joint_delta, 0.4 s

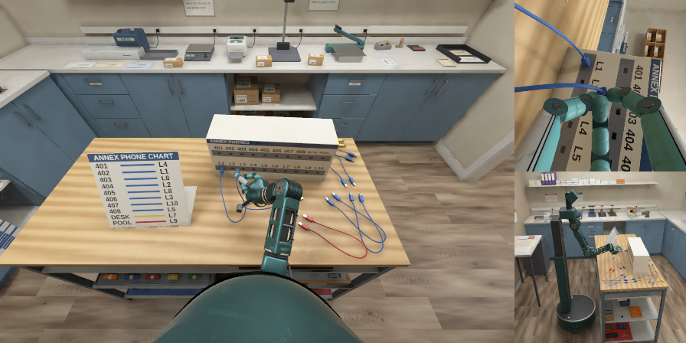R joints 14 15 102 42 -101 -25, 588 63 128, 76 61 -22, 42 -20 89, 9, tips 0 -9 153, 15 9 155, 10 -6 134. Torso joints 740. Base. Head 0 50. Camera 107 0 731, 64 0 -77, 0 -100 0

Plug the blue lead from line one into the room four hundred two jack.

R510496415644575490491t500520488i482490490m500500500 B500500500
